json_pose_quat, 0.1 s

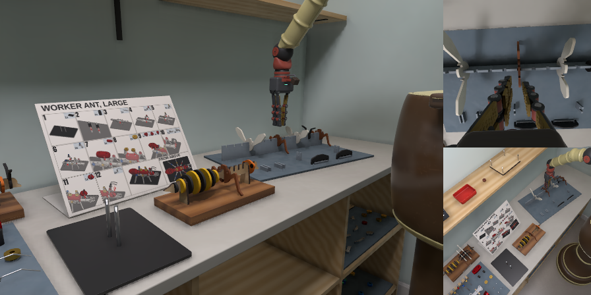R 708 130 144, -1 1 -100, 17 -98 -1, 20. Base. Camera -431 849 338, 90 -36 -23, -37 -93 0
{"arm": {"position": [0.708, 0.130, 0.144], "rotation": [0.003, -0.996, -0.087, 0.006], "gripper": 0.020}, "base": [0.000, 0.000, 0.000]}

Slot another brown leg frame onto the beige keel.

{"arm": {"position": [0.717, 0.128, 0.136], "rotation": [0.002, -0.996, -0.087, 0.001]}}
